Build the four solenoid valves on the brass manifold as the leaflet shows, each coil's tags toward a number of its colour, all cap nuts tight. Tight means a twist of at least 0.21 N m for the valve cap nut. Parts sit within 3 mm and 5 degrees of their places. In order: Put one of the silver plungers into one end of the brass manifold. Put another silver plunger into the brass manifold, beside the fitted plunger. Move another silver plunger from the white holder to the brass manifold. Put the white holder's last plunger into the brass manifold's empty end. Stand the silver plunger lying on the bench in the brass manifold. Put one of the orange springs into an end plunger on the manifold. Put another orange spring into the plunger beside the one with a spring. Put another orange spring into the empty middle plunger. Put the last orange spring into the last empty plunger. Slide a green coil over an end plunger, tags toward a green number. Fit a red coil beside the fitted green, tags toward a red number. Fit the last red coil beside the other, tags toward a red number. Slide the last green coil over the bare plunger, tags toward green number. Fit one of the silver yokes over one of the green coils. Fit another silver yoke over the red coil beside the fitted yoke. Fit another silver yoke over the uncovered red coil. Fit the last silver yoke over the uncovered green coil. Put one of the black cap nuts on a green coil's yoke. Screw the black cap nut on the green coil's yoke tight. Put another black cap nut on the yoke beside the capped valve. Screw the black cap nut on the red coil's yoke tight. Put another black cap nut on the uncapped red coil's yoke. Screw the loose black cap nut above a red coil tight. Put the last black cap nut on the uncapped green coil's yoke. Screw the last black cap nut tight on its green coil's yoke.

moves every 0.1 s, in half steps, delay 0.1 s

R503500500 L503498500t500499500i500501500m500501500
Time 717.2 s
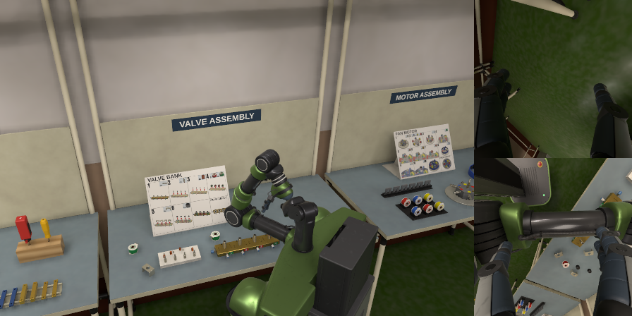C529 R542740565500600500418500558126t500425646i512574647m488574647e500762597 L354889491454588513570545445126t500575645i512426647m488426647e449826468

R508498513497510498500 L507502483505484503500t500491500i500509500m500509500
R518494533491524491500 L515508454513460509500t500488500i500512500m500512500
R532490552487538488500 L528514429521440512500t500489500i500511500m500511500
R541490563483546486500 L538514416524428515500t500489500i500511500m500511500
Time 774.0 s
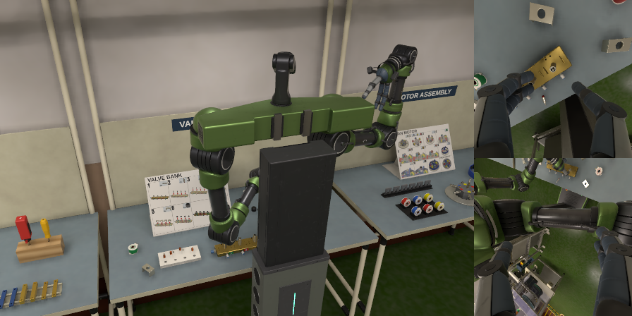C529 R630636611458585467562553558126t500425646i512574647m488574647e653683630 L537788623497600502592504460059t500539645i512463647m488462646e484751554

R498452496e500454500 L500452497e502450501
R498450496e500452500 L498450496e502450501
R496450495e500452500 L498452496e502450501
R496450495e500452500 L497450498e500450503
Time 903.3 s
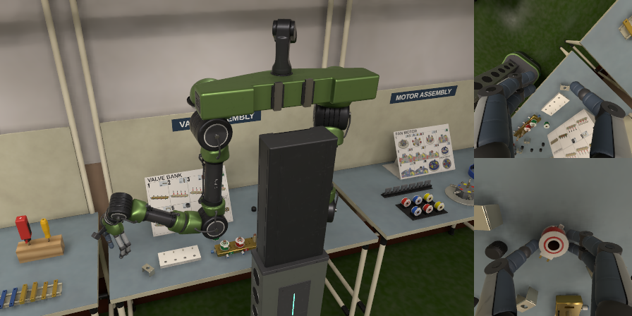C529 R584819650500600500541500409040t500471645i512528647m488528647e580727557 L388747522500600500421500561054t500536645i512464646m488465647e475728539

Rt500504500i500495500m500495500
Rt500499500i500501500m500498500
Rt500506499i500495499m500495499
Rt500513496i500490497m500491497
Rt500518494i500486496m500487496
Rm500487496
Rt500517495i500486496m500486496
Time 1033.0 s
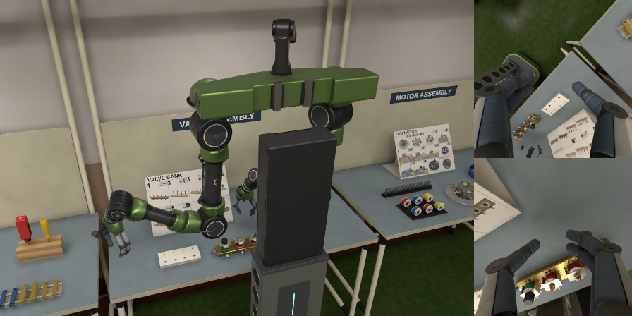C529 R511799656505600508599496486040t500471645i512528646m488528647e576728582 L388746522500600500421500561060t500539645i512462646m488462647e475728539

R578496632513532499500
R578494632513532499500
R576494631511532498500
R577498629510530500500
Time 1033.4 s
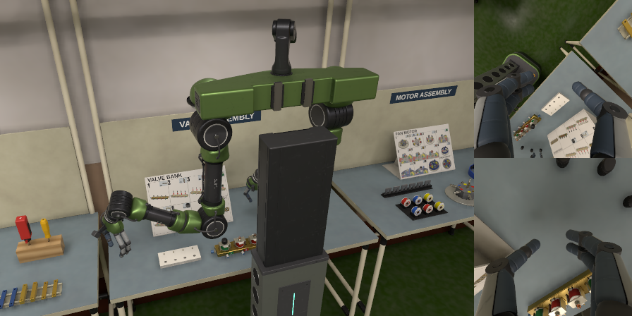C529 R523799677506599513595498469040t500471645i512528646m488528647e575727588 L388746522500600500421500561060t500539645i512462646m488462647e475728539

R575516622510528500500
R569542613508524499500
R552562586508520499500
R530574554506514499500
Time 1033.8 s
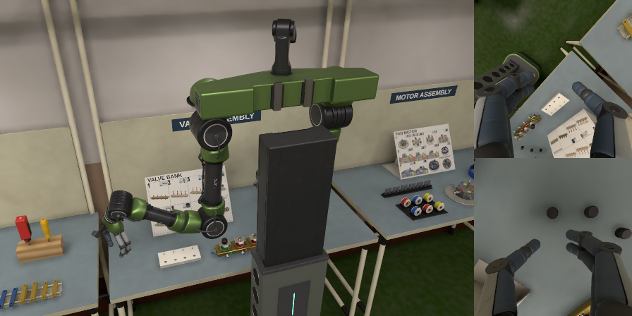C529 R536802699509598516588500453040t500471645i512528646m488528647e573723603 L388746522500600500421500561060t500539645i512462646m488462647e475728539

R513560524
R505536506503504500500
hold
hold
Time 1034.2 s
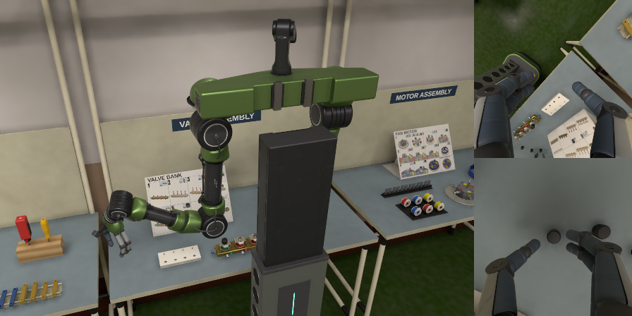C529 R540812706510598517585500447040t500471645i512528646m488528647e571719613 L388746522500600500421500561060t500539645i512462646m488462647e475728539

hold
hold
hold
R502516501
